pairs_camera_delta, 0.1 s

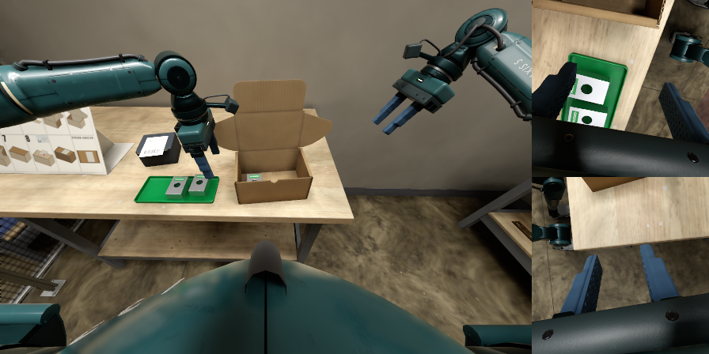R 306 -138 461, -50 64 59, -9 -71 70, 40. L -141 -41 465, 10 69 72, 3 72 -70, 85. Base. Head 0 47. Camera 468, 0 -68 -73

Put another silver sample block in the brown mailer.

R: position x=+0 y=+0 z=+1 rotation rx=+0.0 ry=+0.0 rz=+0.0 | L: position x=-46 y=+15 z=+8 rotation rx=-2.5 ry=+1.4 rz=+0.0 | base forward=+0 left=+0 turn_left=+0.0 | head pan=+0.0 tilt=-0.2
